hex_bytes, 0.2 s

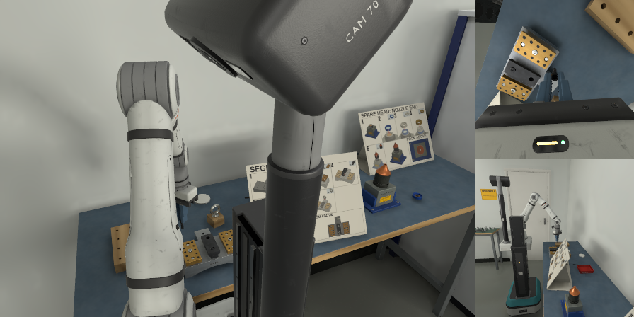R -181 649 813, 0 100 1, -87 -1 49, 10. Base. Camera 806, 0 47 88, 100 0 0

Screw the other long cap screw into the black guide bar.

71D67B84180D7FA6A7FF1800800800
